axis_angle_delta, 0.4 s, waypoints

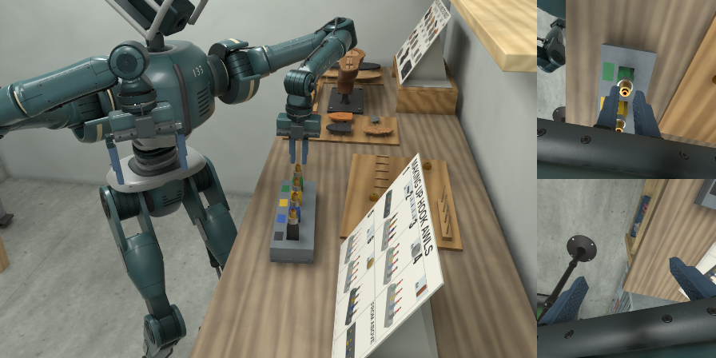R 428 -217 1115, 14 0 -99, 26 97 4, 110. L 319 234 955, 0 0 -100, 72 69 0, 19. Base. Camera 1251 -540 1565, -71 51 -48, 59 80 -2

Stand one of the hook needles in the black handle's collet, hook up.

left position: 6.5 13.0 0.9; rotation: -0.08 0.00 -1.00 4.9
base: 0.0 0.0 0.0
